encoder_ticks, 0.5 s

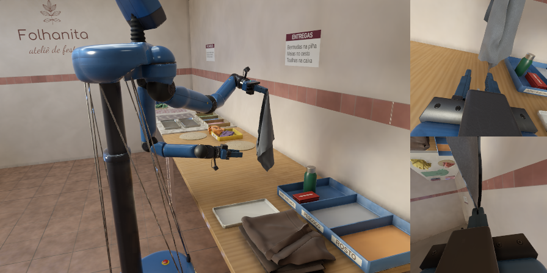R joints -39 64 49 -85 -109 -111, 671 -6 514, 39 -90 -21, 92 40 1, 2. L joints -39 -9 103 -69 -40 71, 531 25 167, 98 -2 -19, -2 -100 0, 35. Torso joints 727. Base. Camera -116 -1397 720, 29 92 -28, 95 -31 -4
1603,2779,2611,1083,811,787,2,1604,1943,3216,1267,1588,2859,35,727,0,0,2048

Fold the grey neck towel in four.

1603,2779,2611,1083,811,786,0,1507,2053,3129,1226,1355,2917,35,727,0,0,2048
